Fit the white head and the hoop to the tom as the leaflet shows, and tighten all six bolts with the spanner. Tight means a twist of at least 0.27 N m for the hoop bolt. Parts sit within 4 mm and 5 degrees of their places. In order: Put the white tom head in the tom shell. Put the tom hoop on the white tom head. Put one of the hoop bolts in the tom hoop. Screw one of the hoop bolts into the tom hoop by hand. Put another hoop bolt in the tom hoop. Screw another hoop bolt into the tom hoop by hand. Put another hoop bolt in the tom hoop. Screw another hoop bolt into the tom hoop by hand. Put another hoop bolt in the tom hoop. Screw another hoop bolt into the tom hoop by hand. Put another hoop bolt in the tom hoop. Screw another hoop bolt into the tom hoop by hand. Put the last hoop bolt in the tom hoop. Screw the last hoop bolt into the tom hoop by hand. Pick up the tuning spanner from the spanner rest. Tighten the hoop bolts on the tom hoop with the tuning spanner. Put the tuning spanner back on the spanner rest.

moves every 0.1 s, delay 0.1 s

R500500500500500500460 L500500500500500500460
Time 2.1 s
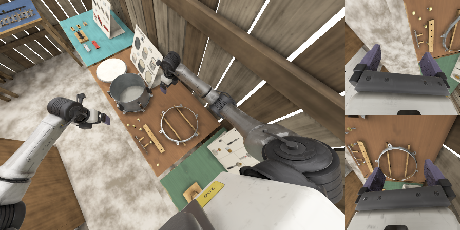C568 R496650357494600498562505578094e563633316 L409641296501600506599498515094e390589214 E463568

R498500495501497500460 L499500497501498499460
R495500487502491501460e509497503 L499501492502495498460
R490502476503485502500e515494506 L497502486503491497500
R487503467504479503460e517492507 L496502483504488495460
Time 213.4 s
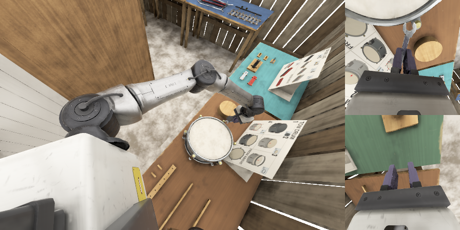C564 R436689182483593468427510567027e523658184 L598671321497600499480501598008e525591333 E570564

L506496458500482499500
L505508461500483500500
L504515468500486500500
L503516478500491500500
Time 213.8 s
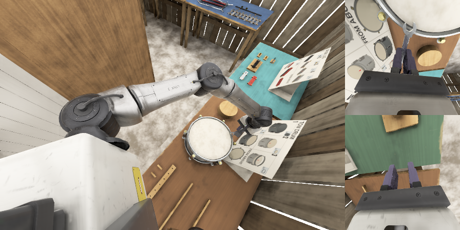C564 R436689182484593468427510567027e523658184 L600671305498600498456500590008e529589327 E570564

L503510486500494499500
L501505493
hold
hold
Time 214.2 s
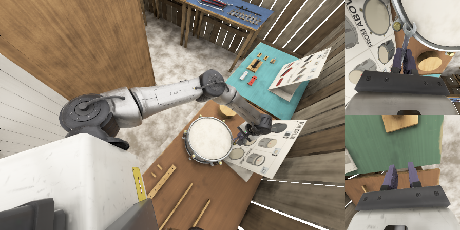C564 R436689182483593468427510567027e523658184 L601675300499600498450501586008e531592322 E570564

hold
L503501499495500496500
L505501498490499491500
L506500498486499487500
L507499497485499485500
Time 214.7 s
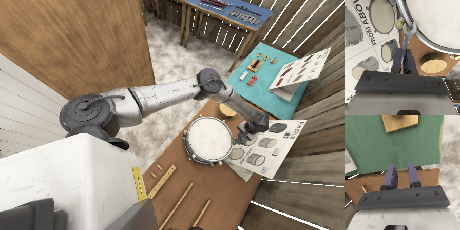C564 R436689182483593468427510567027e523658184 L602675299508599489450514585008e529593325 E570564

L506499497487500488500
L505499498490500491500
L503501499493500493500
L501503500496500496500
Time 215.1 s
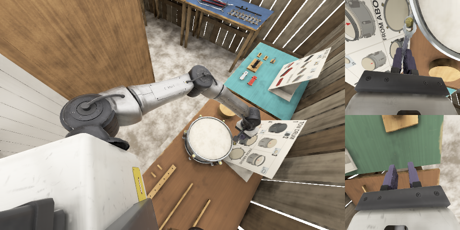C564 R436689182483593468427510567027e523658184 L605675298524593472453536581008e523597333 E570564

L500505500498500498500
L500504500
L501502499
L503501497501500501500
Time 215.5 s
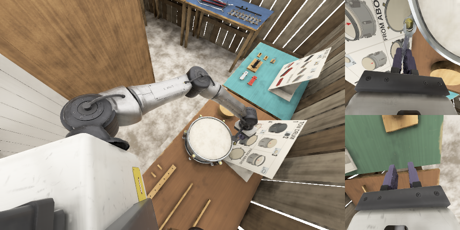C564 R436689182483593468427510567027e523658184 L605677298526591469454540580008e521599334 E570564

L503502497505500506500
L502503498510500511500
L502502499513500512500
L501502499514499512500
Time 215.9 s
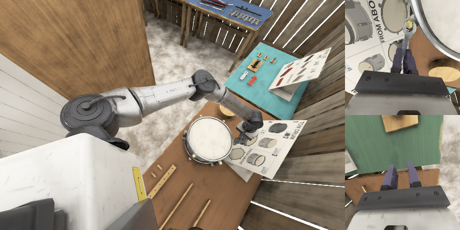C564 R436689182484593468427510567027e523658184 L605678297516596479451526583008e526598328 E570564

L501504499514499513500
L500504499512499512500
L499503499508499507500
L499502499503500503500
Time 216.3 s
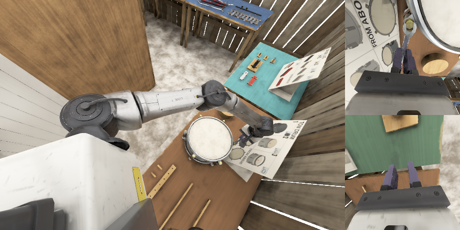C564 R436689182484593468427510567027e523658184 L605679297498600497449502586008e533597315 E570564

L501501497500506501500
L503500494500513500500
L503500492500516500500
L503500492500516500500
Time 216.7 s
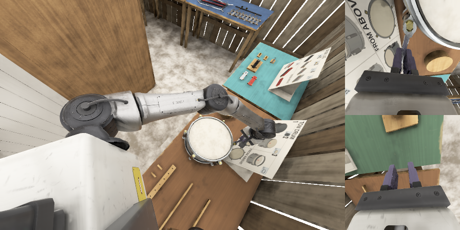C564 R436689182483593468427510567027e523658184 L606679295497600498460500592008e534598312 E570564

L502500492500516500500
L502500492500516500500
L501500491500516500500
L501500492500515500500
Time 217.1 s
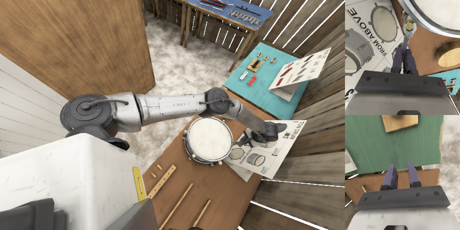C564 R436689182483593468427510567027e523658184 L607679292497600499482500598008e535598308 E570564

L500500495500510500500
hold
hold
hold
L499500502500496500500
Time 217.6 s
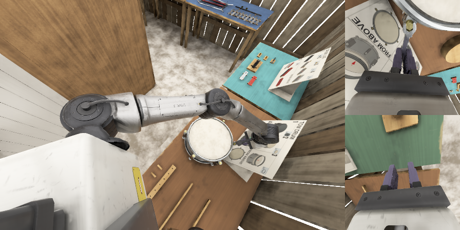C564 R436689182484593468427510567027e523658184 L607679290497600500492500600008e536599307 E570564

L499499505500491500500
L499494504500493500500
L499488502500497500500
L496485499
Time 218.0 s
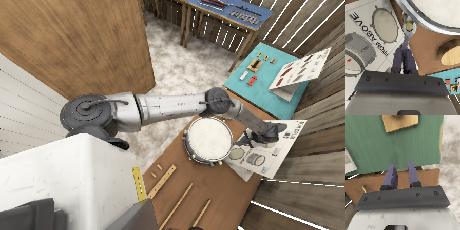C564 R436689182483593468427510567027e523658184 L607678291497600499484500599008e535598309 E570564

L491487497500498501500
L480489493500496501500
L470488489500495501500e493479528
L458487486500494502500
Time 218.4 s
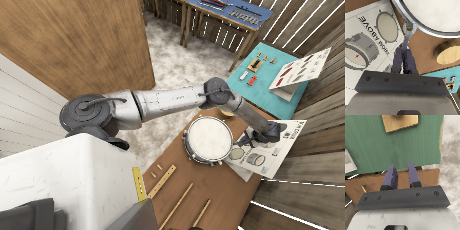C564 R436689182484593468427510567027e523658184 L603673290497600500481500598008e534592316 E570564

L450486483500492503500
L445488481500491503500
L445490479501491503500
L445493477502492502500
